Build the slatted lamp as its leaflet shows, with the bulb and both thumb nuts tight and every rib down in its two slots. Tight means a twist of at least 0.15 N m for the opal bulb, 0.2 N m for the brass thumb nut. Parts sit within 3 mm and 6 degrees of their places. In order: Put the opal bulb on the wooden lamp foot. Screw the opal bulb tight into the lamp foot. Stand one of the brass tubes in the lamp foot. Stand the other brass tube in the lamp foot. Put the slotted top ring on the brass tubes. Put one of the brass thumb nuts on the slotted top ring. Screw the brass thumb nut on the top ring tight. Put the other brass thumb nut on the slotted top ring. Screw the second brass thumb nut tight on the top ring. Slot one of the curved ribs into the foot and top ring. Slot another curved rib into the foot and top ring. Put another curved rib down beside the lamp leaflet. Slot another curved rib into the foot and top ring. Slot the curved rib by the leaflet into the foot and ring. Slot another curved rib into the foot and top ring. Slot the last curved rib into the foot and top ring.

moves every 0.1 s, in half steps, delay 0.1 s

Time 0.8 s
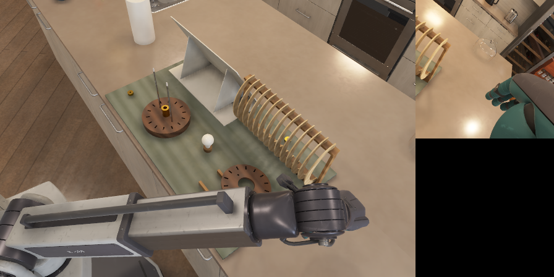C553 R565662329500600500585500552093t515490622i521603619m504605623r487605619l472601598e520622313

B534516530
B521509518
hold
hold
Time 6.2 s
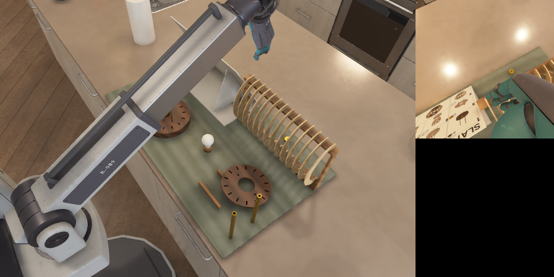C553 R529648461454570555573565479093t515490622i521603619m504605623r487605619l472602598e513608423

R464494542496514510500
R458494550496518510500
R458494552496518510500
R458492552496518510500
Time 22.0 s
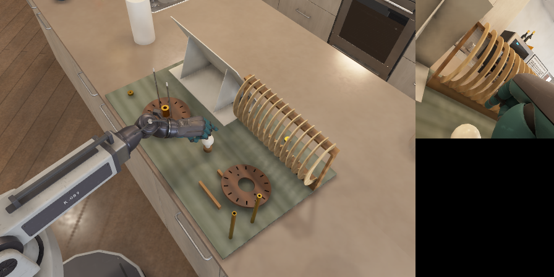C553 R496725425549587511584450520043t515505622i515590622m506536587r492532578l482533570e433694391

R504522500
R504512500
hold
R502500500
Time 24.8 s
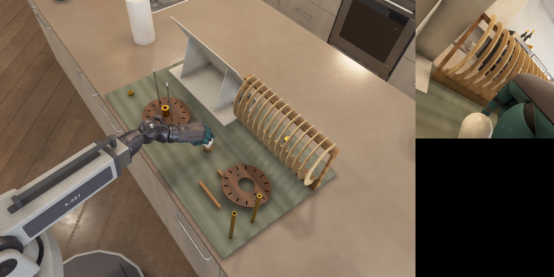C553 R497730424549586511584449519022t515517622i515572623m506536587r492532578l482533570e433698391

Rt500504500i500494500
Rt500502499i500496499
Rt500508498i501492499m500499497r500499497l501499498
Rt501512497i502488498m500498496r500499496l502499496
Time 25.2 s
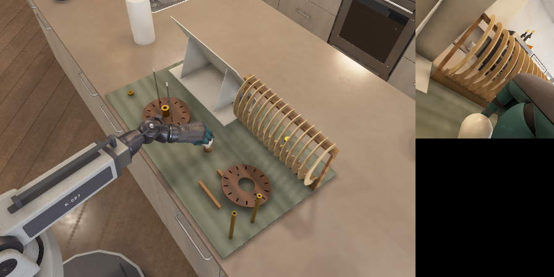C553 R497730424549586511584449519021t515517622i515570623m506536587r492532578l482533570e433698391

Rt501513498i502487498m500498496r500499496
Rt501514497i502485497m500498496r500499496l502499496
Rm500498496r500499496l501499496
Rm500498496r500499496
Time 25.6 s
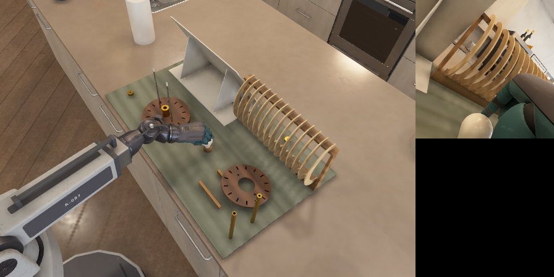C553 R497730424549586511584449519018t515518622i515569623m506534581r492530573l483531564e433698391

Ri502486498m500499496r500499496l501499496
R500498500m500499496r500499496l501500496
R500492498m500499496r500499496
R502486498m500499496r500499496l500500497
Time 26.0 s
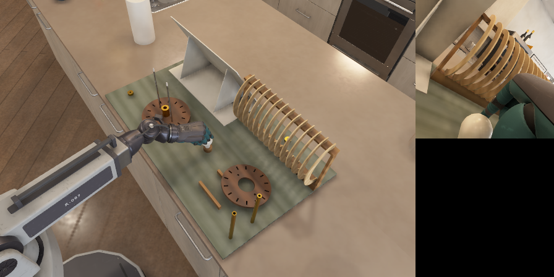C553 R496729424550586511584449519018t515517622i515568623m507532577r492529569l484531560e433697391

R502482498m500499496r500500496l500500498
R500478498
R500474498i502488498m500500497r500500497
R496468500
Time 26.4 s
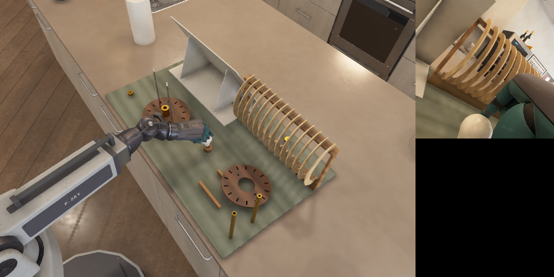C553 R496724424549586511584449519018t515517622i515567623m507531572r492529565l483530557e433694391

R488460504
R478454508m500501498r500500498
R468454510
R466460510
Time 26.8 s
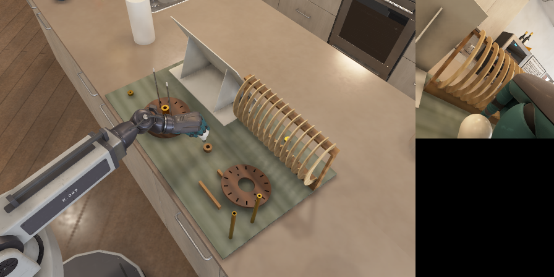C553 R491716426549586511584450519018t515517622i516567623m507532570r492528565l483530557e429686392

R470472508
R482484504
hold
R502498500
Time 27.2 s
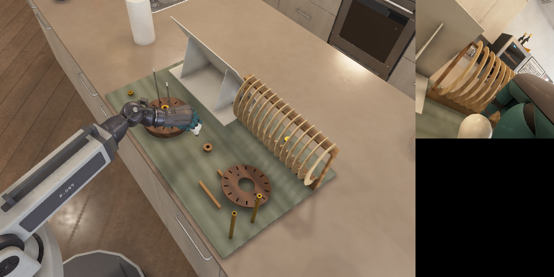C553 R487712427549586511584449519018t515517622i516567623m507533570r492528564l483530557e425683393

hold
R502500500
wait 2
Rt502515498
hold
R496498500500502502500
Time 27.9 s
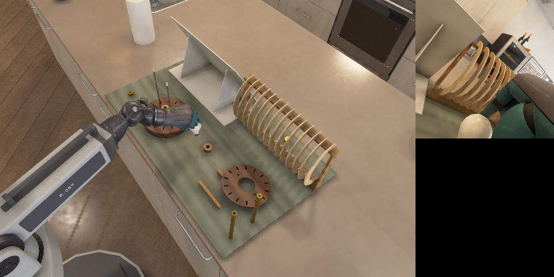C553 R487712427549586511584449519018t515516622i516567623m507533570r492528564l483530557e425683393

R482496500500506504500
R464492502500510504500
R450490506500512506500
R444490510500516506500
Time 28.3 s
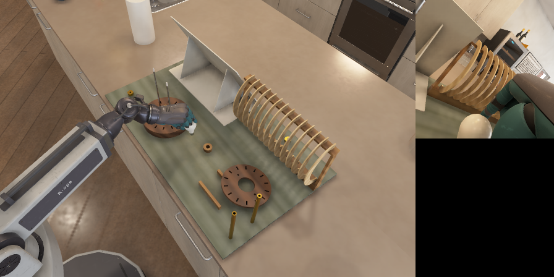C553 R478710428547588508587452512018t516516622i516567623m507533570r492528564l483530557e419681395

R444490514498516506500
R446492516498516508500
R446494518498516508500
R450496522500516508500
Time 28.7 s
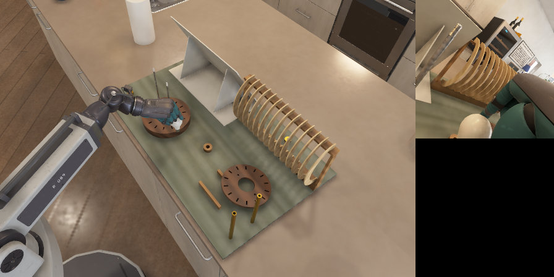C553 R466708431544590502590456502018t516516622i516567623m507533570r492528564l483530557e410678403

R452494524500514506500
R454496526500512504500
R454498530498508502500
R454500534498508502500
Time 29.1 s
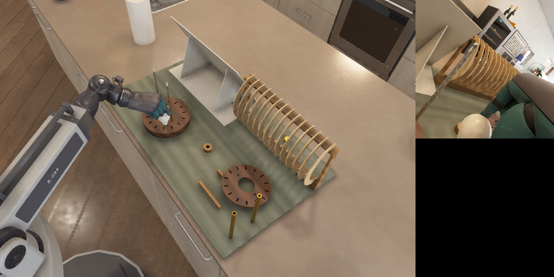C553 R457708436542591498591458496018t516516622i516567623m507533570r492528564l483530557e402676411

R454498536500508502500
R458498538500508502500
R466500540500506500500
R476504548500506500500
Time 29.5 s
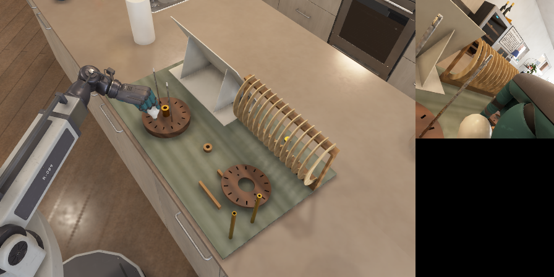C553 R448707444542591496590458491018t516516622i516567623m507533570r492528564l483530557e395676421

R488504558
R504504560500502502500
R520506550
R534508540
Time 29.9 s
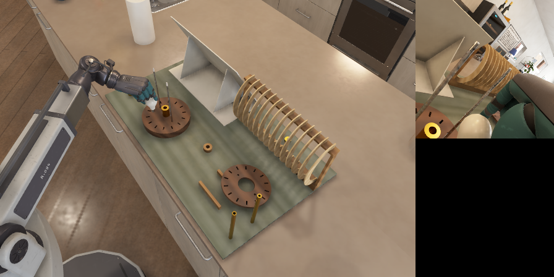C553 R447708456541591495590458489018t516516622i516567623m507533570r492528564l483530557e396676434

R544510532
R544512526
R538510518
R524506510
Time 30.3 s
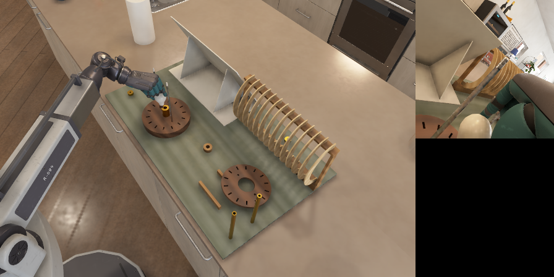C553 R456711462541591495590459489018t516516622i516567623m507533570r492528564l483530557e403678440

R512502502
hold
hold
hold
hold
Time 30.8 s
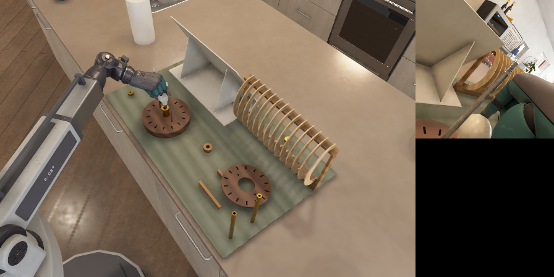C553 R457711462541591495590458489018t516516622i516567623m507533570r492528564l483530557e404678440

R502502500t503515497i501489498
R500504500
R500504500
R500504500498502502500
Rt500515497
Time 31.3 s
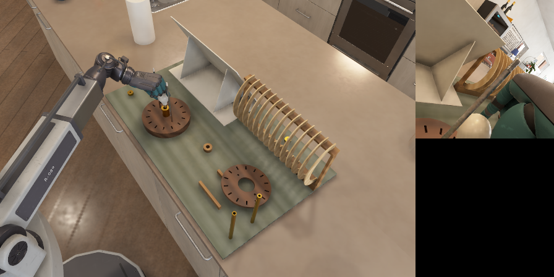C553 R456712462541591494590459489018t518516622i515567623m507533570r492528564l483530557e403679440

hold
hold
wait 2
R502500498
R502500494
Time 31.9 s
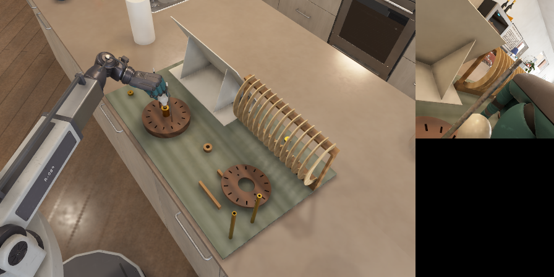C553 R456712462541591494590459489018t517516622i515567623m507533570r492528564l483530557e404679441

R502502494
R502504496t499515497
R504506500
R504506500
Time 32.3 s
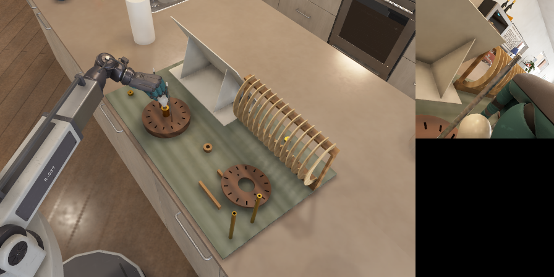C553 R456713462541591494590459489018t516517622i515567623m507533570r492528564l483530557e403680440

R502506500
R502506498
R502508498
R504508498
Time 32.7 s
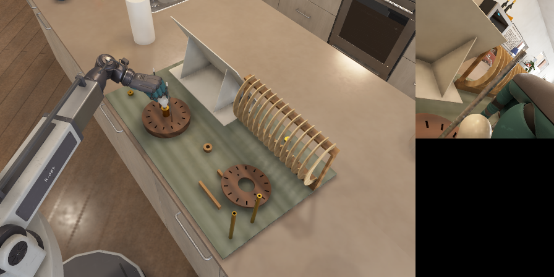C553 R456714461541591494590459488018t516517622i515567623m507533570r492528564l483530557e403681440

R502508500
R502500500
R502498498t500516497
Rt500514497i501488498
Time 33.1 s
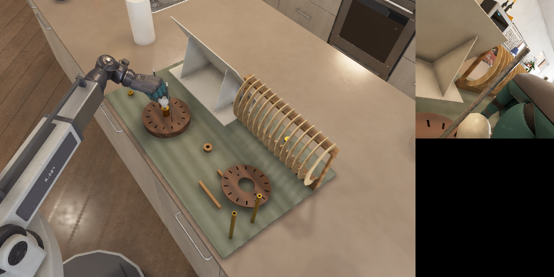C553 R456715462541591494590459489018t516517622i515567623m507533570r492528564l483530557e403681440

hold
hold
hold
R502500498
R500502500
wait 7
Rt500505499i500495499m500500502r500500502l500500502
Rt500498500i500504500m500501503r500500503l500500503
Rt499497500i502504500m500501504r500501504l500500504
Rt493497500i508502501m500501504r500501504
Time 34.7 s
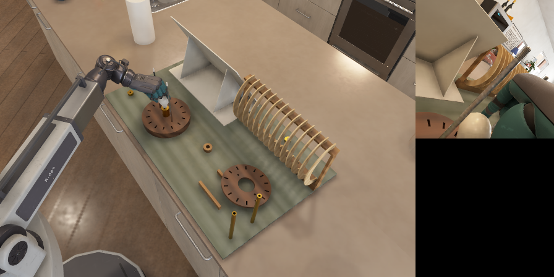C553 R456715462541591494590459489021t516516622i515571623m507533573r492529567l483530559e403681440

Rt486500500i514498501m500500504r500501503l500501503
Rt483504500i516494500m500500503r500500503
Rt487506500i511493499m500501503l500500502
Rt496509500i503491499r500500502l500500502
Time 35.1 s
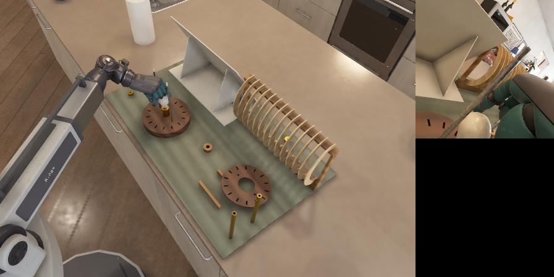C553 R456715462541591494590459489018t499518622i533568623m507534577r493529571l483531562e403681440

Rt504511500i496489498
Rt507512499i493487497m500500501r500501502
Rt508507500i493488498l500500501
Rm500500501
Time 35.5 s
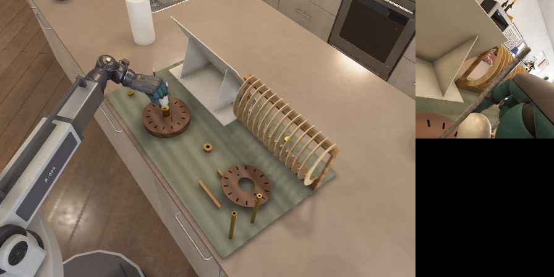C553 R456715462541591494590459488010t500525622i532565623m507534579r493530573l483531564e403681440

Rt508506500i494489498
R502500498t508506499i493489498
Rt509506499m500500501
Rt509506499i493490498
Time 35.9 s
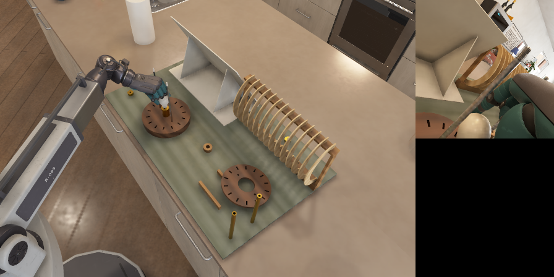C553 R456715462541591494590459489012t502523622i529566623m507534579r493530574l483531564e403681440

Rt509506499
Rt509507499i494489497r499500501l500501501
Ri495489497
Rt501497500i498499499
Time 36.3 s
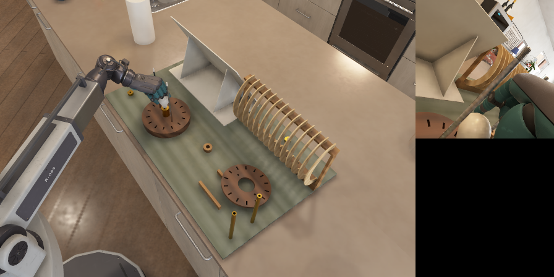C553 R456715462540591494591459489015t506521622i525568623m507534580r492530574l482531565e403681440

Rt499494500i501502499
Rt498494500
Rt496497500i503500500
Rt494501500i505498500
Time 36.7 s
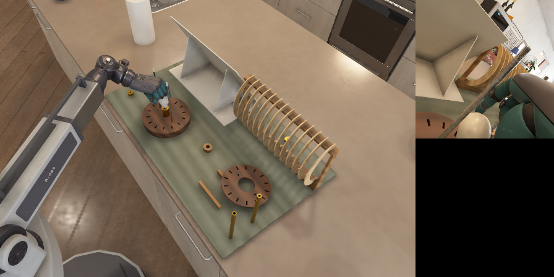C553 R456715462540591494591459489022t504515622i527570623m507534580r492530575l482532565e403681440

Rt493503500i507496500
Rt494504500i506496500
Rt498506500i502494500
Rt504509500i497491499
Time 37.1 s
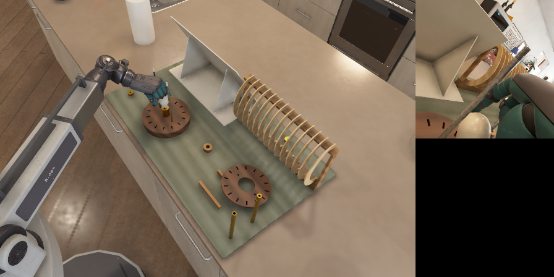C553 R456715462541591494590459489016t497519622i534566623m507534580r492530575l482532565e403681440

Rt507512500i493487498
Rt509509500i493488498
hold
hold
Ri494490498
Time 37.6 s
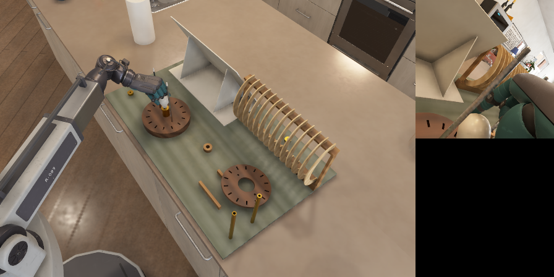C553 R456715462541591494590459488010t500524622i532564623m507534580r492530575l482532565e403681440

Rt508506499
hold
hold
hold
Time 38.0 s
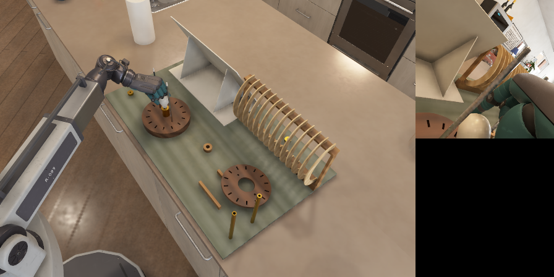C553 R456715462541591494590459489011t501523622i531565623m507534580r492530575l482532565e404681440

Ri495490498
Rt505509499i495489498
Rt502504500i497493499
Rt498498500i500500499
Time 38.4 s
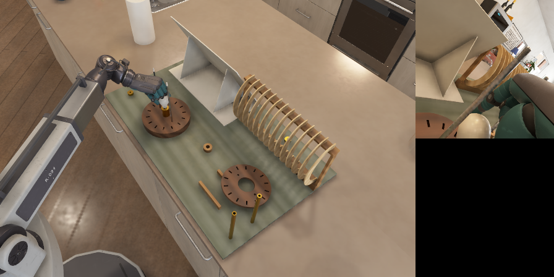C553 R456715462541591494590459489012t501523622i530565623m507534580r492530575l482532565e403681440

Rt497495500i502502500
Rt501494500i499504500
Rt507493500i493505499
Rt513495500i487505499
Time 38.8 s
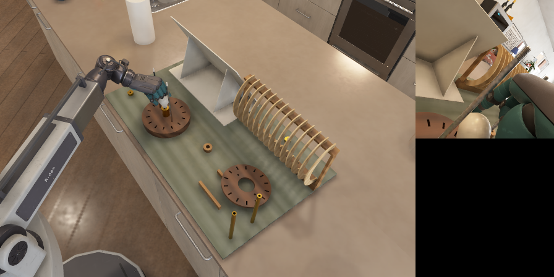C553 R456715462541591494590459489020t502517622i529569624m507534580r492530575l482532565e403681440

Rt514497500i486503499
Rt498501500i501500501
Rt502503500i498504501m500501505r500501502l500500502
Rt503503500i497505500m499502507r500501503
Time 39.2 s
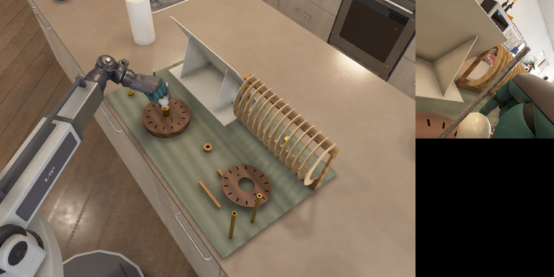C553 R456715462541591494590459489023t509516622i522573624m507534581r492530575l482532566e403681440

Ri495505500l500501502
Ri496502499l500501504
hold
hold
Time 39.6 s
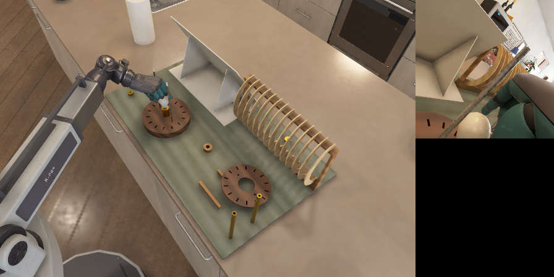C553 R456715462541591494590459489025t514517622i515577623m506536587r492531578l482532569e403681440

Ri500499500
Ri500496500
Ri500495500
hold
Ri500496500
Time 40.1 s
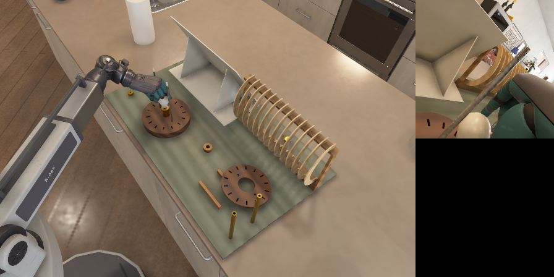C553 R456715462541591494590459489022t515516622i515571623m506536587r492531578l482532570e403681440

Ri500497500
Ri500496500
Ri500496500
Ri500499500
Rt501507499i501496499m500500499r500500498
Rm501498496r500499496l501499497
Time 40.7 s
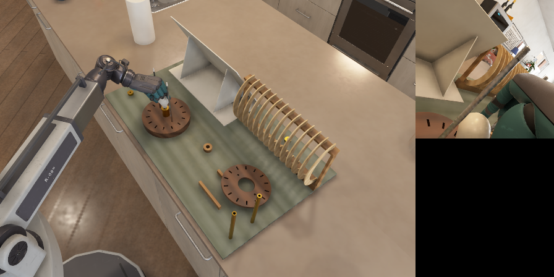C553 R456715462541591494590459489021t515517622i515569623m506536586r492531578l482532570e403681440

Rt501508499i501495499l501499496
Rm501498496r500499496
Ri500495500m500499496r500499496l501500497
Rr500499496
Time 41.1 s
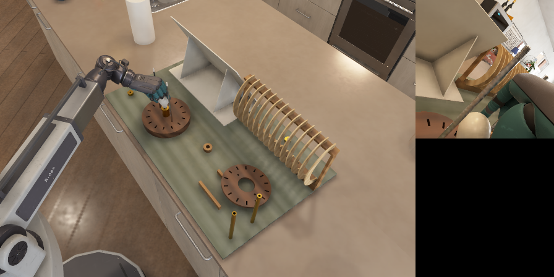C553 R456715462541591494591459489019t515518622i516569623m507534582r492530574l483531565e403681440

Rm500499497r500499496
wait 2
Ri501494499m500500498r500500497l500500499
hold
Rt501508499m500500498
Rr500500498
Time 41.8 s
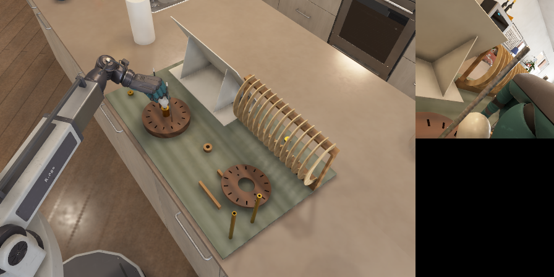C553 R456715462541591494590459489018t515518622i515569623m507534577r492530570l483531562e403681440

Rm500500499r500500498l501500500
Rm500500499r500500497
Ri501493499m500500498l501500499
Rt501509498
Rm500499498
Rr499500498
Rr499500497l501500500
Ri501492499m500500499
Rr500500497l501500499
Rt501510499m500500499
R504500502m500500499r500500497
Rm500500499
Rt502511498i501491499m500500498l501500500
Rr500500497l501500499
Rm500500498
Rt501508499i501492499m500500502r500500501l500500501
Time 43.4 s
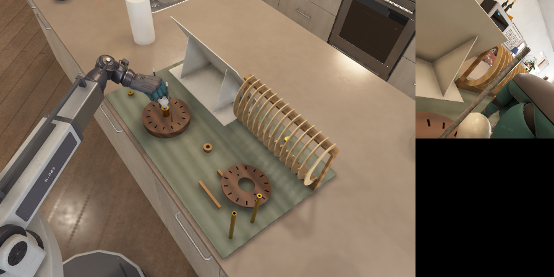C553 R456715462541591494590459488018t514518622i515568623m507533572r492529565l483531558e403681440

Rt500499500i500502500m500501504r500500504l500500503
Rt500496500i501505500m500501505r500501505l500500504
Rt495497500i505504500m500501504r500501505l500500504
Rt488500500i511501500m500501504l500501503
Rt483504500i515496500r499501503l500501503
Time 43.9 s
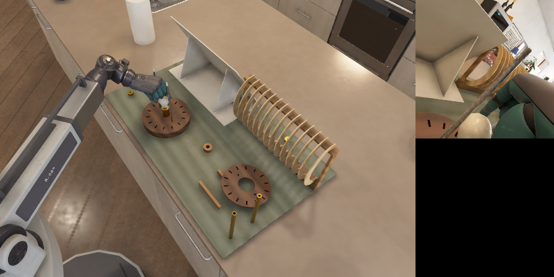C553 R456715462541591494590459489024t509514622i521572623m507534577r492530571l483531562e403681440

Rt485507500i514494500m500501503
Rt493508500i507492499r500500502l500500502
Rt502511500i499490499r500500502
Rt507512499i494488498m499500501l500500502
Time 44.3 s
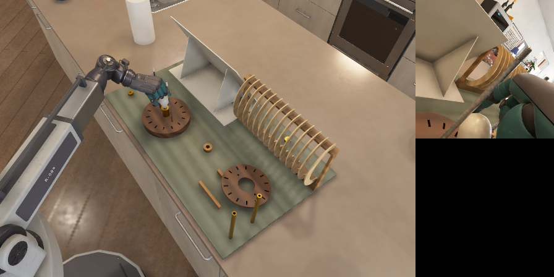C553 R456715462541591494590459489012t496523622i533565623m507535580r492530573l482532565e403681440

Rt509509500i493489498m499500501
Ri494490498m500501502r500500501
Rt509506499i493491498
Rt510506499i492491498
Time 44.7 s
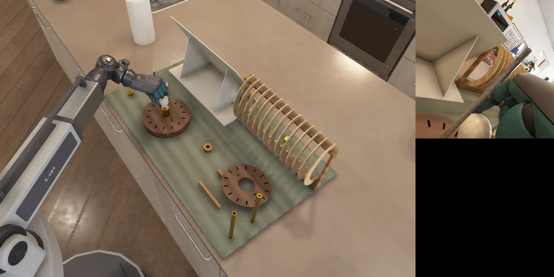C553 R456715462541591494590459489011t499525623i531565623m507536582r492530575l482532566e403681440

Rt512505499i492491498r500501501
Rt513506499i492491498
Rt513507499i492490498
Rt512508498i492490498
